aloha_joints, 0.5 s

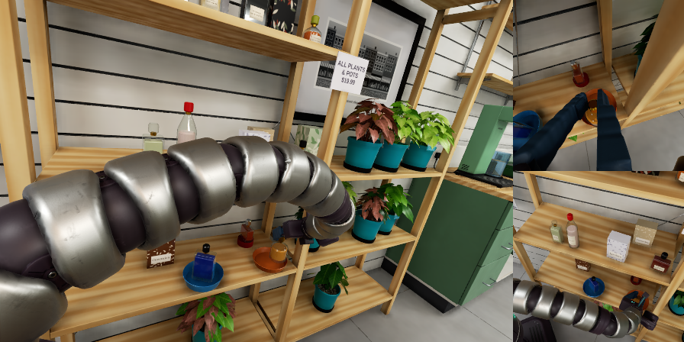R joints 24 25 7 12 58 19 72, 794 -200 719, 63 45 -63, 58 -81 0, 23. Torso joints 27. Camera -34 -264 1200, 93 23 -30, 28 -95 15
[0.421, 0.436, 0.123, 0.208, 1.007, 0.326, 1.260, 0.20, 0.027]

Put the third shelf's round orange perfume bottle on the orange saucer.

[0.368, 0.478, 0.110, 0.178, 1.071, 0.311, 1.275, 0.00, 0.027]
